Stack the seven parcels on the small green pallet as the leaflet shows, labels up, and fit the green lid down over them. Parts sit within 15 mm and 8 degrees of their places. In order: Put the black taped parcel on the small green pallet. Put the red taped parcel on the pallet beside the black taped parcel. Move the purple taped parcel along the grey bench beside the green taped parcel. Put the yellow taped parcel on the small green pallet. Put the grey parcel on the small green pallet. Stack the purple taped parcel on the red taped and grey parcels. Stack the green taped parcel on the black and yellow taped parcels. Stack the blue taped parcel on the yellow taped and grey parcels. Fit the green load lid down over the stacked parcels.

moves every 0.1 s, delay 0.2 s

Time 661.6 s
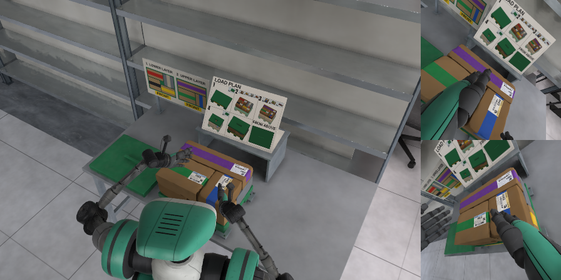C544 R486822497411527537545551573030t556604574i527645595m505653602r483645598l460623585e561848406 L467808528586549485507460409030t556396574i527356597m504346602r483355598l460377585e366816466

R545487505501497500500 L449514518507503513500
R545487504500498500500 L449516518507503513500
R544488505500498500500 L449516517506503512500
R543491505500497500500 L450517517506503512500
R542494505500497500500 L451519517506503512500
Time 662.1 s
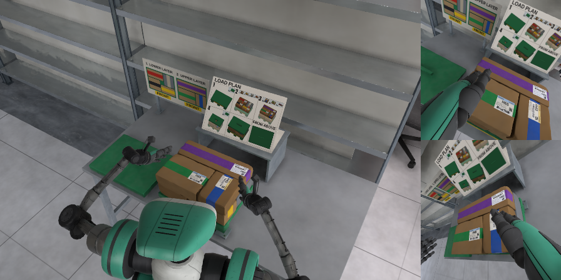C544 R509816500410527533542551575030t556604574i527645595m505653602r483645598l460623585e571840402 L441816536572568487509473404030t556396574i527356597m504346602r483355598l460377585e355808457

R541496505500498500500 L452522517507503511500
R540499505500498500500 L453525516507503511500e487480485
R540502504500498500500 L453526515506503511500
R539505504500498500500 L455528515506503511500
R537509504500498500500 L456531515506502510500
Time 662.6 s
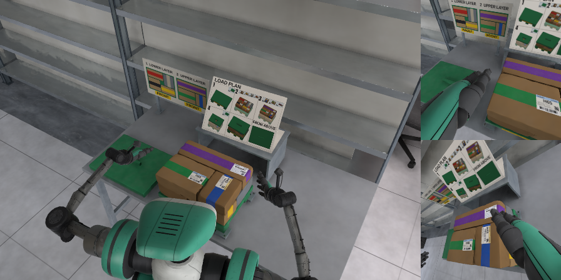C544 R529814504408527528539551577030t556604574i527645595m505653602r483645598l460623585e576836399 L416828544556582492507485401030t556396574i527356597m504346602r483355598l460377585e349800450

R536511504500498500500 L458533515506502510500
R535514504500498500500 L459534514505502510500
R533516504 L461537513505502510500
R532519503500498500500 L462539513505502509500
R531522503 L463540512505502509500
